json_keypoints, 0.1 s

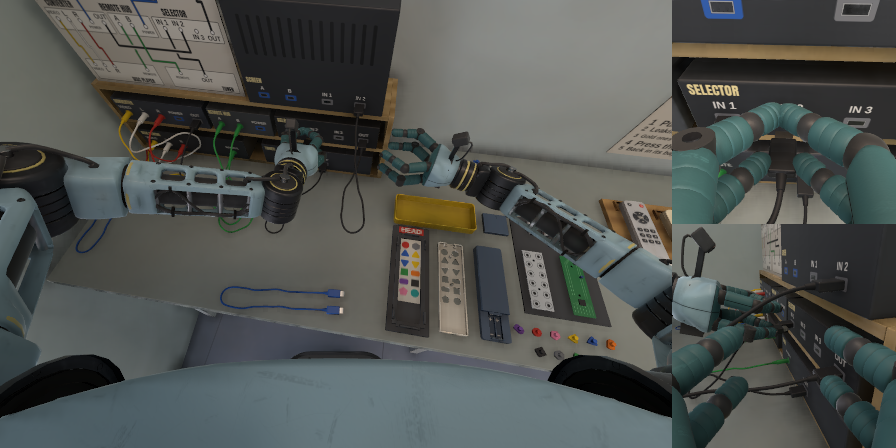R 534 -115 993, 41 91 3, 91 -41 0, 49, tips 19 -33 131, 19 33 131, -19 33 131, -19 -33 131. L 591 67 968, 94 -12 -32, -13 -99 0, 0, tips 19 2 129, 19 -7 130, -19 -16 131, -19 14 130. Base. Head 0 60. Camera 120 -1 1415, 49 0 -87, 0 -100 0
{"right": {"points": [485.1, -224.1, 989.0, 502.4, -100.4, 993.3, 565.7, -128.7, 993.0], "thumb": [18.6, -32.9, 131.2], "index": [18.6, 32.5, 131.0], "middle": [-18.6, 32.7, 131.2], "ring": [-18.6, -32.6, 130.9]}, "left": {"points": [478.3, 80.9, 1006.7, 589.8, 56.9, 968.2, 592.3, 76.7, 968.3], "thumb": [18.5, 2.3, 129.4], "index": [18.6, -7.1, 130.4], "middle": [-18.6, -15.9, 130.7], "ring": [-18.6, 13.6, 130.1]}, "base": [0.0, 0.0, 0.000], "head": [0.001, 1.052]}

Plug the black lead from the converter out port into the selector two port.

{"right": {"points": [485.4, -224.1, 989.1, 502.5, -100.5, 993.3, 566.0, -128.7, 993.0], "thumb": [18.6, -32.6, 131.2], "index": [18.6, 32.0, 131.0], "middle": [-18.6, 32.4, 131.2], "ring": [-18.6, -32.5, 130.9]}, "left": {"points": [494.4, 72.6, 1008.6, 604.5, 48.7, 966.0, 607.0, 68.5, 966.1], "thumb": [18.5, -18.4, 115.6], "index": [18.6, 25.3, 107.0], "middle": [-18.6, 19.0, 109.5], "ring": [-18.6, -18.9, 109.7]}, "base": [0.1, -0.1, 0.000]}
